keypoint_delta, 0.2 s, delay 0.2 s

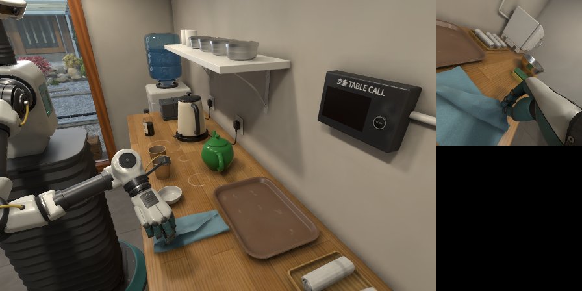R -140 502 450, 16 98 -11, 65 -19 -74, 0, tips 15 38 126, 25 48 125, 8 51 126, -10 43 56, -22 42 51. Camera 555, -1 46 89, 100 1 0

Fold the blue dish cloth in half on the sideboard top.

R487491514510499494508497492t502523492i497492497m497490495r500500500l500500500
